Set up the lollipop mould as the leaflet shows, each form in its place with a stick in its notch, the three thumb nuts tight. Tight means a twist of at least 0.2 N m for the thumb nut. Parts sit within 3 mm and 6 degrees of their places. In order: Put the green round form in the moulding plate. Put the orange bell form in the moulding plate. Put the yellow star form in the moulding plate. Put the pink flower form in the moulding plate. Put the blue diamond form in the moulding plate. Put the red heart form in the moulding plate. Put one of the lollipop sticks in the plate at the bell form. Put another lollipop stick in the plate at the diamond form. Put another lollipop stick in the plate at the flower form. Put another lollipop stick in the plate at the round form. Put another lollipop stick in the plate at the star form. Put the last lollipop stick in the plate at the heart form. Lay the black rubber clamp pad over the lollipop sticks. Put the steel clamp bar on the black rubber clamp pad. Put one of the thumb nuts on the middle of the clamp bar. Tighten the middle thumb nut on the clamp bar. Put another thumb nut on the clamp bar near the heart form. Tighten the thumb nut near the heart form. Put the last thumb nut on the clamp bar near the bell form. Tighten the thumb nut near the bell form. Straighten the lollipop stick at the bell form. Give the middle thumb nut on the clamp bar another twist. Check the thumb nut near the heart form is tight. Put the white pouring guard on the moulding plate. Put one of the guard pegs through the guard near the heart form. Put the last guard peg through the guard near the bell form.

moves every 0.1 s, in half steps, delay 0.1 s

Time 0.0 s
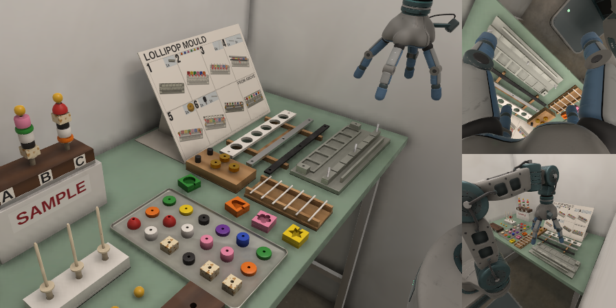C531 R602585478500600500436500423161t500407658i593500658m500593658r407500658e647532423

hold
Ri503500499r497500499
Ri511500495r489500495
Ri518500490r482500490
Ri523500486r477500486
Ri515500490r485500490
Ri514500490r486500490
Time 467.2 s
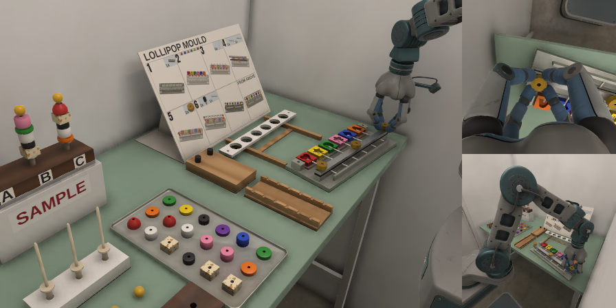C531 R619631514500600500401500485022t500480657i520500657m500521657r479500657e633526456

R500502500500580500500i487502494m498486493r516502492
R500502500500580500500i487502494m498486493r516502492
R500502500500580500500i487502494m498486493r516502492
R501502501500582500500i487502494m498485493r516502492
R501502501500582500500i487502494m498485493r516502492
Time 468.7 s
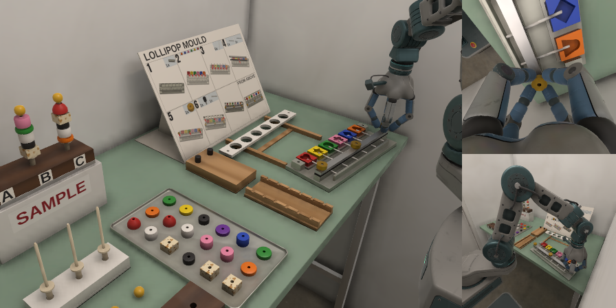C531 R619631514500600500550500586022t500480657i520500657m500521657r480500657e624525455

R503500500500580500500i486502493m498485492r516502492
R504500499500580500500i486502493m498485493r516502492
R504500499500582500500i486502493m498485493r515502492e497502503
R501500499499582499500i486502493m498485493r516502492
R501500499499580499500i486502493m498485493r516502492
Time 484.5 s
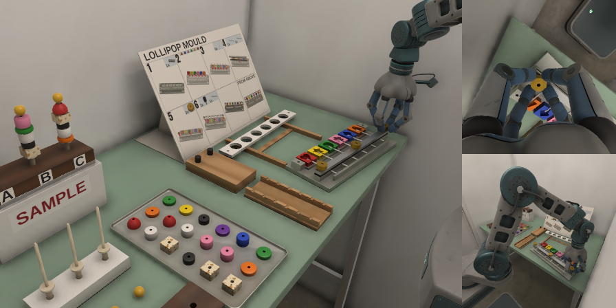C531 R619631514500600500426500432022t500480658i519500657m500521657r478500658e635526456

R499500499500528500500t500507497i491500496r511500495
R499500499500546500500
R499500499500560500500m500490496
R500500500500570500500t500508496i490500495m500489495r512500494
R500500500500576500500t500509496i488500495m500488494r513500494
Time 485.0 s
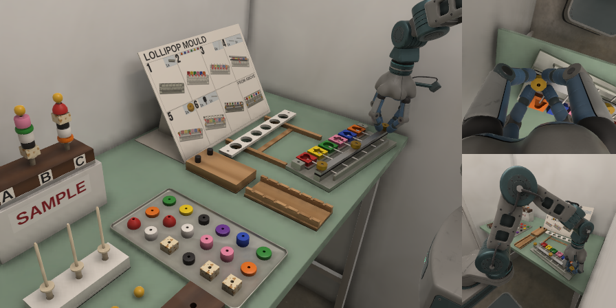C531 R619631514500600500404500471022t500480658i519500657m500521657r478500658e634526456

R500500500500578500500
R499500501500580500500e497500500
R499500501500580500500
R501500501500580500500
R501500501500580500500
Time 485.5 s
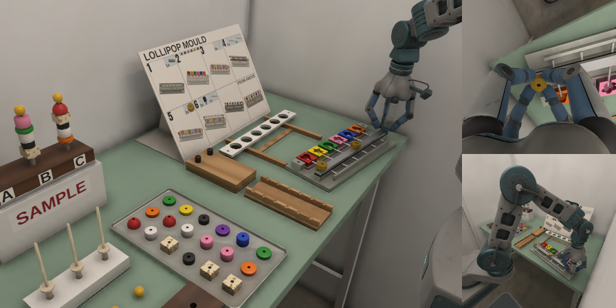C531 R619631514500600500410500543022t500481657i519500657m500521657r478500657e632525456

R501500501500582500500
R501500501500582500500
R501500501500580500500
R504498502500580500500
R504498502500582500500
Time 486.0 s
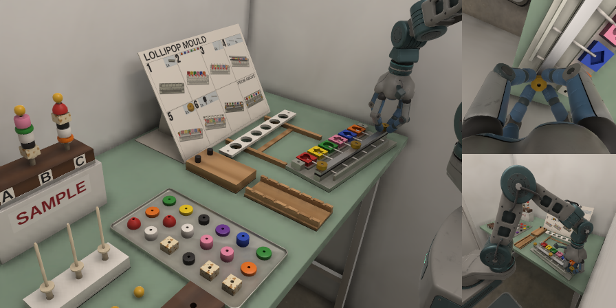C531 R619631514500600500463500593022t500481657i519500658m500521657r478500657e629525456

R504500502500582500500
R504500502500580500500
R504498502500580500500
R504498502499582499500
R506500500499582499500
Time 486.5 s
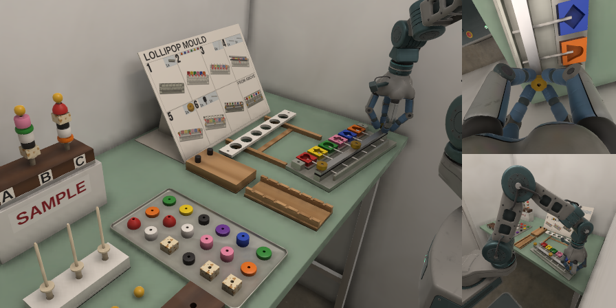C531 R619631514500600500529500596022t500480657i519500658m500521657r479500657e626525455

R506500500501582499500
R504498499501580499500
R504498499500580500500
R504498499500582500500
R504498499500582500500
